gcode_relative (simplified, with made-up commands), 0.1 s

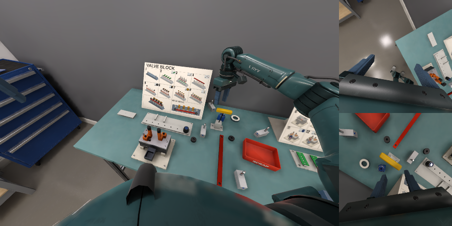R 510 -351 1034, -17 -1 -98, -35 94 5, 48. L 403 400 1210, 24 8 -97, 34 -94 0, 110. Base. Head -10 45. Camera 109 -14 1397, 70 -12 -71, -17 -98 0

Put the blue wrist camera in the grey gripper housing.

T1 G91 G1 X5.5 Y-17.4 Z-8.3 A-0.9 B0.4 C-4.1 S47.7
